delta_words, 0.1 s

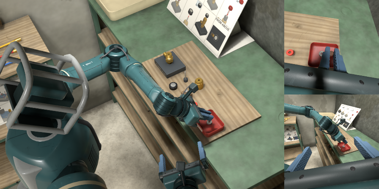R -19 1166 792, -4 20 98, 95 -30 10, 110. L 83 1332 1057, 70 67 23, 32 -1 -95, 10. Base. Camera 2277, -9 75 66, 99 11 0

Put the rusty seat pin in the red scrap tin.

R right 0 L right 11 down 17 away 4 close 10 B500500500
